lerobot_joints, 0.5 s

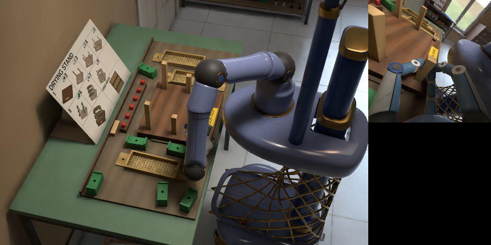R joints -55 61 16 103 -41 96 -89, 272 174 85, 21 -94 -27, -98 -21 -2, 13, tips 0 -21 146, 6 10 142, -7 10 142. Torso joints 531. Base. Camera -87 1312 1420, 24 -63 -74, -93 -36 0
{"j1.pos": -55.5, "j2.pos": 60.7, "j3.pos": 16.2, "j4.pos": 103.5, "j5.pos": -41.1, "j6.pos": 95.8, "j7.pos": -89.0, "grip.pos": 9, "thumb_x.pos": 0.0, "thumb_y.pos": -21.0, "thumb_z.pos": 146.4, "index_x.pos": 6.2, "index_y.pos": 9.6, "index_z.pos": 141.7, "middle_x.pos": -6.8, "middle_y.pos": 9.5, "middle_z.pos": 142.1, "t1.pos": 530.5, "forward.pos": 0.0, "left.pos": 0.0, "turn_left.pos": 0.0}

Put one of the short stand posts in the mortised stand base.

{"j1.pos": -53.2, "j2.pos": 55.8, "j3.pos": 18.6, "j4.pos": 106.9, "j5.pos": -41.3, "j6.pos": 89.4, "j7.pos": -88.8, "grip.pos": 0, "thumb_x.pos": 0.0, "thumb_y.pos": -3.9, "thumb_z.pos": 138.4, "index_x.pos": 1.1, "index_y.pos": -1.4, "index_z.pos": 136.6, "middle_x.pos": -1.0, "middle_y.pos": -1.4, "middle_z.pos": 136.8, "t1.pos": 530.5, "forward.pos": 0.0, "left.pos": -0.1, "turn_left.pos": 0.0}
